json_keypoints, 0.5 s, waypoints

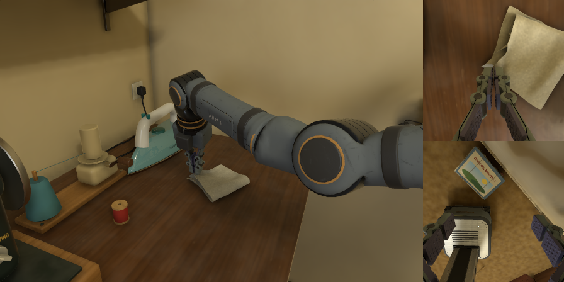R 532 -217 -21, 0 0 -100, 0 -100 0, 106. L 704 390 46, 30 -15 -94, -73 -67 -12, 1. Camera 76 600 406, 85 -34 -40, -37 -93 1
{"right": {"points": [531.9, -216.5, 99.4, 531.7, -153.6, -20.7, 531.6, -279.5, -20.6]}, "left": {"points": [668.5, 408.5, 159.5, 696.3, 383.3, 45.1, 711.9, 397.5, 47.7]}}

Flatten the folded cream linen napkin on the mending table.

{"right": {"points": [531.9, -216.5, 99.3, 531.8, -153.5, -20.7, 531.7, -279.5, -20.7]}, "left": {"points": [669.4, 408.8, 159.5, 697.9, 384.4, 45.1, 712.6, 397.7, 47.7]}}
